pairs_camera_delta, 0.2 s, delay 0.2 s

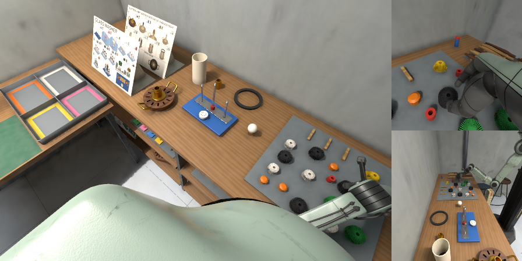R 596 214 684, 10 16 98, 97 21 -14, 22, tips 19 28 149, 20 85 150, 8 52 90, -13 48 80. Base. Camera 767, 0 -57 -82

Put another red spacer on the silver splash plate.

position x=+86 y=+31 z=-19 rotation rx=-0.7 ry=+1.0 rz=+1.1 grip=+1 thumb thumb_x=+0 thumb_y=+0 thumb_z=+0 index index_x=+0 index_y=+0 index_z=+0 middle middle_x=+0 middle_y=+0 middle_z=+0 ring ring_x=+0 ring_y=+0 ring_z=+0
